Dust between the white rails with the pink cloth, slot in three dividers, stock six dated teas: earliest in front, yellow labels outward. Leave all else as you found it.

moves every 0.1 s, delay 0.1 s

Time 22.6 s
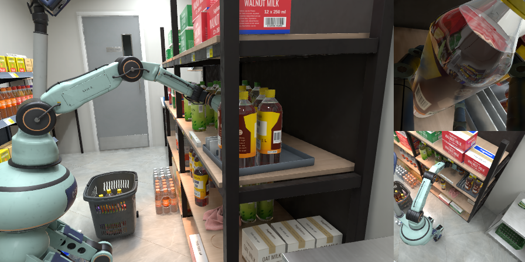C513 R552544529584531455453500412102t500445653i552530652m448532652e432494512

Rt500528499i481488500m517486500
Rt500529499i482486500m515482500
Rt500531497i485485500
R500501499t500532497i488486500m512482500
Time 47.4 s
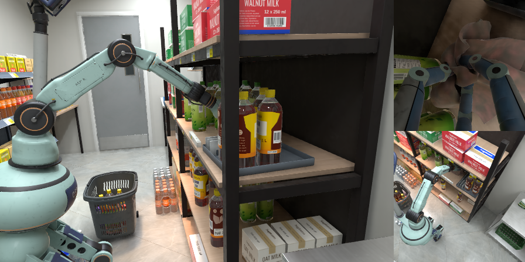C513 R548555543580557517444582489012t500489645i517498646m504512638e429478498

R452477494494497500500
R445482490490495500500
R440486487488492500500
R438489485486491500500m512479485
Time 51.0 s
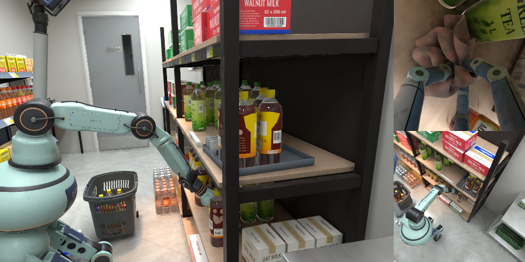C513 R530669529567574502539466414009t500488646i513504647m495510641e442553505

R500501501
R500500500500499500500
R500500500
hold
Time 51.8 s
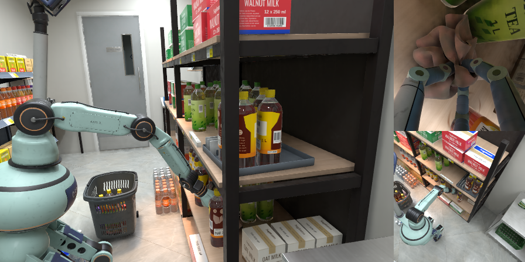C513 R530670529567574502540467415009t500488646i513504647m496510641e442553505

R495482500500500499500t500452503i539527502m451521507
R494478500500500498500t500444501i545530501m446525506
R492477499500500497500t500453497i546528498m453525499
R487481499502502497500t500479496i524514496m477512496
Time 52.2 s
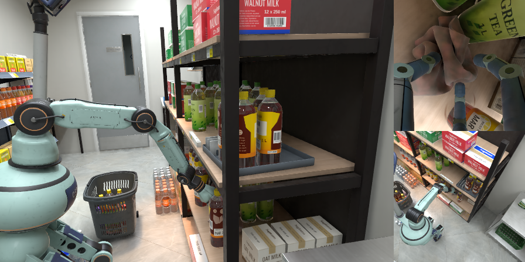C513 R528662529569572502539466414079t500449650i538522651m460524650e444544506

R482485499504504496500t500494498i510506497m492504497
R480486499505505495500i502501499
R480486500505505494500t500501500
R480487500505505494500
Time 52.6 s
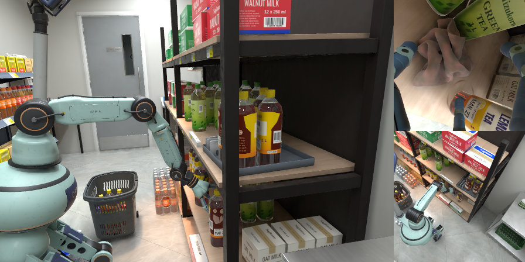C513 R521655529573568503533468411127t500428647i562535647m438535646e443534509

R482489499505504495500
R487491500504503497500
R492495500502502498500
R497498500
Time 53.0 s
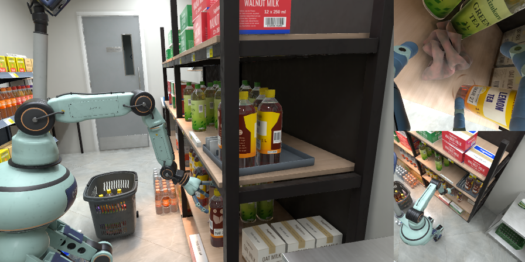C513 R514650529578562503525473407126t500429646i561535647m439535646e442528511

hold
hold
hold
hold
R496495498t500512500i490494500m511494500
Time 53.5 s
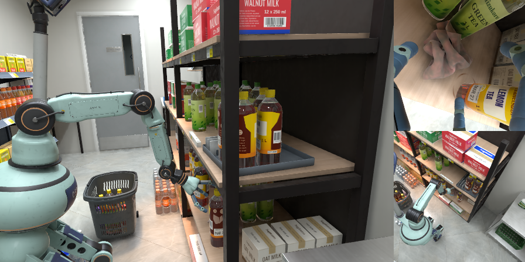C513 R513649529579562503524473407126t500429646i561535647m439535646e442528512

R491489495501501500500
R484477490503501500500i490494500m511494500
R477465486503501500500t500505500i490494500m511494500
R471456483504502500500t500504500i489494500m511493500
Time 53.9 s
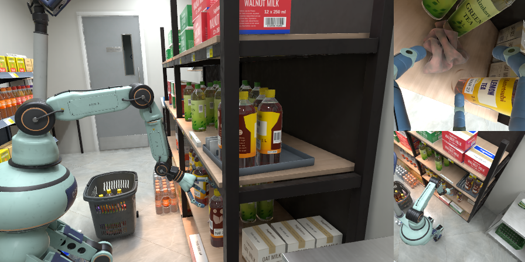C513 R507642526579561504523475406102t500441646i551529647m449529646e441522511

R468451481504502501500t500504500i490494500m511494500
R469446480504502501500t500506500i490494500m511494500
R472444480504502500500t500508500i490494500m511494500
R476442482504502500500t500509500i489494500m510494500
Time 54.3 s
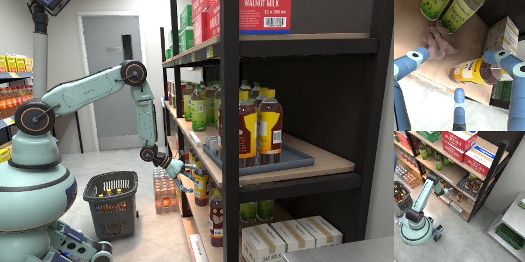C513 R494620518579562506521482404080t500446646i539522647m462522646e437498507

R481441483504502500500t500511500i489494500m510494500
R488438485503502501500t500512500i489494500m510494500
R496437487503502501500t500512500i489494500m510494500
R504436489503502500500t500512500i491495500m509495500
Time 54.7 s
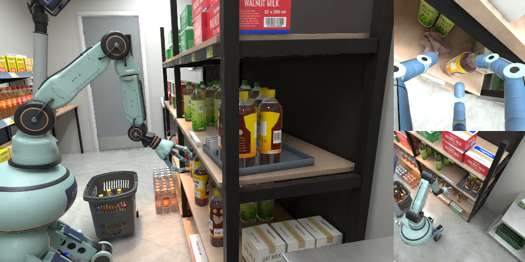C513 R487593511578562507519487403052t500459647i527515647m474515646e425473498

R513437492504502500500t500512500i495497500m504498500
R524440495504502500500t500512500i497498500m503498500
R534446497504502499500t500502499i495497498m504498499
R544455499504503499500t500510496i484491493m516491493
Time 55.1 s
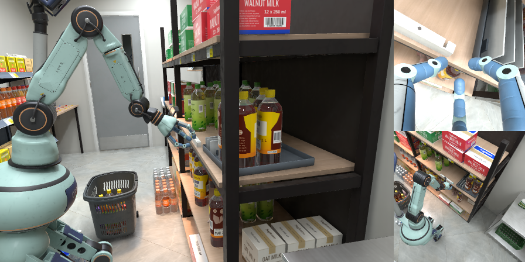C513 R494567508579561509516493402033t500474647i520512647m480512646e407454486

R552462500504503499500t500503499i497498499m503498499
R558472498504502498500t500512497i490494495m510494495
R559483496503501497500t500499503i508505504m492504504
R555494495t500501500i499500500m500500501
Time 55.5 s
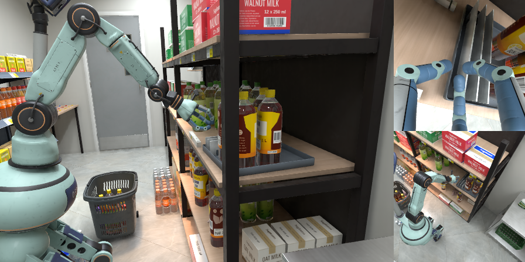C513 R517552507580559510513499401013t500481644i511506643m489506643e407453482

R547502495501500499500t500496503i509505504m492505504
R532505496t500498501i505503502
R517504498
R507502499
